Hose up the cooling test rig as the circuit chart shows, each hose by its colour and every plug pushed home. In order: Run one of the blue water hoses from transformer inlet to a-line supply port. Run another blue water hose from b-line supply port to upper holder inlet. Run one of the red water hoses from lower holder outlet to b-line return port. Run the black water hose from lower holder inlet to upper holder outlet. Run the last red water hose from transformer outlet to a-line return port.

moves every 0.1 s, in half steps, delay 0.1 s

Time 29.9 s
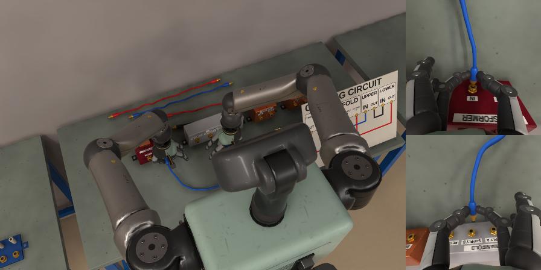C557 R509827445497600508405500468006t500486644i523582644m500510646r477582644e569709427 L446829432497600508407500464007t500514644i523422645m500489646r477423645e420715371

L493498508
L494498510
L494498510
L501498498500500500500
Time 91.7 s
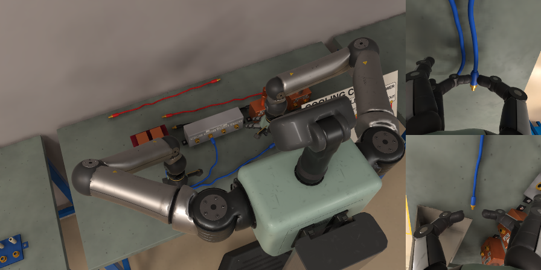C557 R551818448504600504427500569030t500475629i523603629m500522630r477603629e613715460 L459832397497600499524500403009t500515629i523422645m500489631r477417643e412722359

L481502488500496500500
L488502491
L494500493r500503502
L496500494
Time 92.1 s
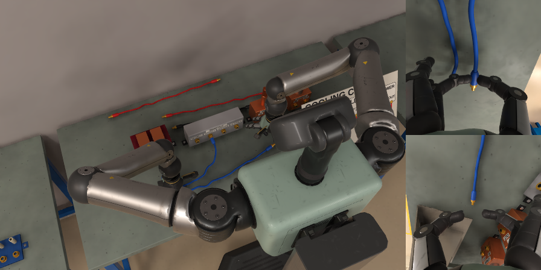C557 R551818448504600504427500569030t500475629i523603629m500522630r477603629e613715460 L456832395497600500524501403009t500515629i523422645m500489631r477414641e410723354

Lr500502501
hold
Lr500502501
hold
Lr500504502
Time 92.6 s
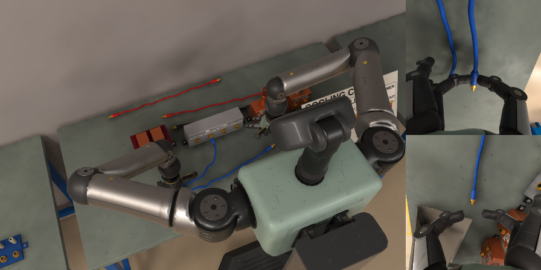C557 R551818448504600504427500569030t500475629i523603629m500522630r477603629e613715460 L455833395497600500524501403009t500515629i523422645m500489631r477412641e410723353

hold
hold
L501500498r500505503
L503498499500500500500
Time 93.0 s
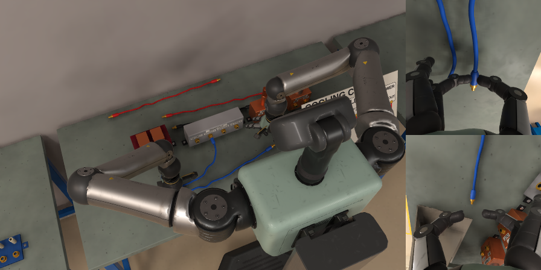C557 R551818448504600504427500569030t500475629i523603629m500522630r477603629e613715460 L455833395497600500525500403009t500515629i523422645m500489631r477413640e410723353

L504498500500504500500
L506496500500506500500e507492516
L506492502500508500500
L507488505500510500500
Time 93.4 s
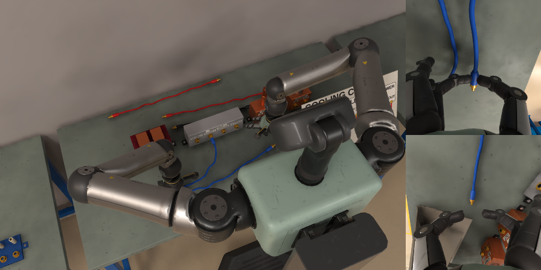C557 R551818448504600504427500569030t500475629i523603629m500522630r477603629e613715460 L456832395497600500521500402009t500515629i523422645m500489631r477415642e411722355

L507488505500512500500
L507488505500512500500r500500499
L507486505500510500500
L506484502500510500500r500499499
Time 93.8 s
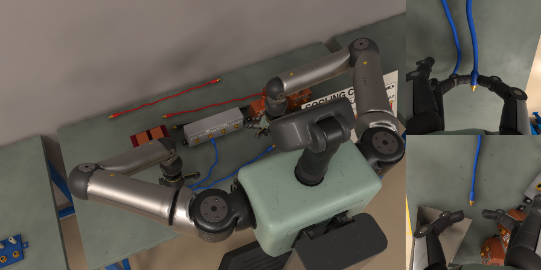C557 R551818448504600504427500569030t500475629i523603629m500522630r477603629e613715460 L457830396497600500512500401009t500515629i523422645m500489631r477421645e411720356

L503476499499512502500r500501500
L501470496499512502500
L505466498500510500500
L505466498500510500500
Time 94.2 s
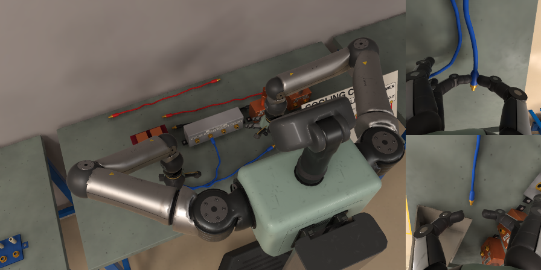C557 R551818448504600504427500569030t500475629i523603629m500522630r477603629e613715460 L458825397497600500503500400009t500515629i523422645m500489631r477422645e411718356

L504472501
L502482501497504501500
hold
hold
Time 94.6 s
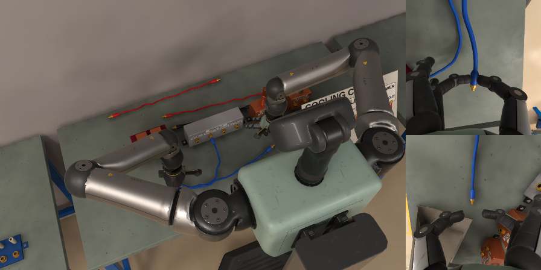C557 R551818448504600504427500569030t500475629i523603629m500522630r477603629e613715460 L458820397496600499498499400009t500515629i523422645m500489631r477422645e411715355

hold
hold
hold
R501504498500502500500
R501512498500504500500
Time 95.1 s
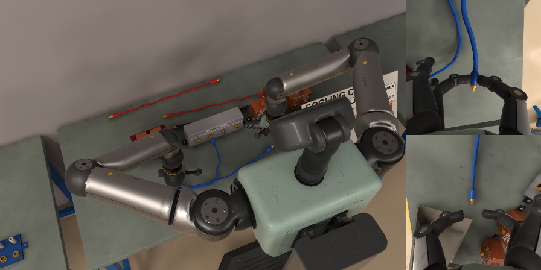C557 R551818448504600504428500569030t500475629i523603629m500522630r477603629e613715460 L458820397496600499498499400009t500515629i523422645m500489631r477422645e411715356

R501522498499508502500
R501530498499512502500
R501536496499512502500
R501536498499510502500
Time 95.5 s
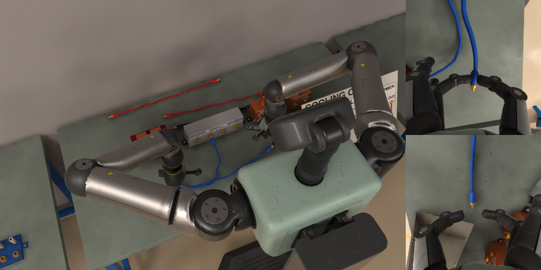C557 R551824448503600503432500574029t500475629i523603629m500522630r477603629e613719460 L458820397496600499498499400009t500515629i523422645m500489631r477422645e411715356

R501534498499508502500
R501534498500506500500
R501532496
R501530496
